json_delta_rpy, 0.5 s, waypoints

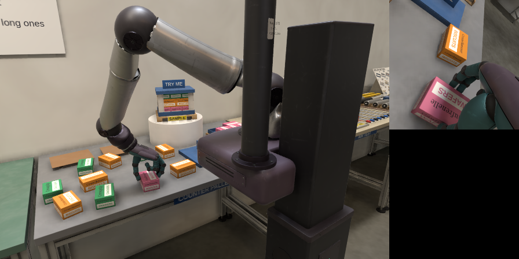R 388 229 862, -1 0 -100, -14 -99 0, 58, tips 15 10 124, 24 83 125, 6 82 125, -10 40 66, -21 39 59. Base. Camera -392 490 1275, 82 -49 -29, -52 -86 -3

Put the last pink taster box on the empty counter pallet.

{"arm": {"position": {"x": 0.0, "y": 0.1, "z": 0.0}, "rotation": {"roll": 0.0, "pitch": -0.6, "yaw": -0.5}, "grip": 0.40, "thumb": {"thumb_x": 1.0, "thumb_y": 13.0, "thumb_z": -0.9}, "index": {"index_x": -0.8, "index_y": -7.3, "index_z": 0.2}, "middle": {"middle_x": 0.0, "middle_y": -7.2, "middle_z": -0.8}, "ring": {"ring_x": 0.0, "ring_y": 0.0, "ring_z": -2.5}, "little": {"little_x": 0.0, "little_y": 0.0, "little_z": -3.0}}, "base": {"forward": -0.1, "left": -0.3, "turn_left": 0.0}}
